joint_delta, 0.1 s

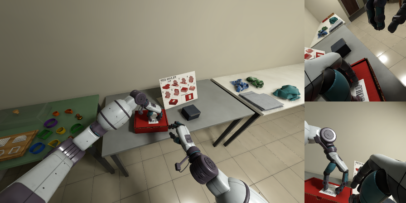R joints -2 41 -25 137 149 37 -105, 501 -121 958, 63 34 -70, 75 -5 66, 16, tips 21 40 153, 30 75 155, 6 76 155. L joints 55 26 -49 96 62 -74 -29, 651 -16 886, 0 5 -100, -24 97 5, 35, tips 21 -33 153, 29 -91 156, 6 -86 155. Torso joints 535. Base. Head 0 42. Camera 154 0 1519, 74 0 -67, 0 -100 0

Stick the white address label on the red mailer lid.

R502500500501501501499501t500500500i500499500m500500500 L496506497508499494502498t500500500i502504500m500500500 B500500500
